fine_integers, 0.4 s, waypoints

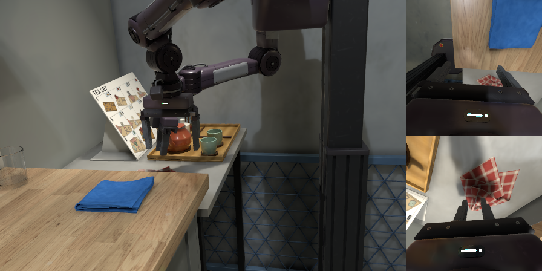R 441 -24 94, 21 3 -98, -53 85 -8, 31. L 334 260 208, 0 0 -100, 99 -12 0, 110. Base. Camera 111 1169 515, 15 -94 -30, -99 -14 -7
44060,-2447,9397,-8182,28112,-379,3072,33412,25964,20787,23467,20852,13,11000,0,0,0

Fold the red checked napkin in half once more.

41336,-3358,9789,-12486,27252,-201,2772,33446,21857,19317,23454,20897,-40,8678,-4,2,3
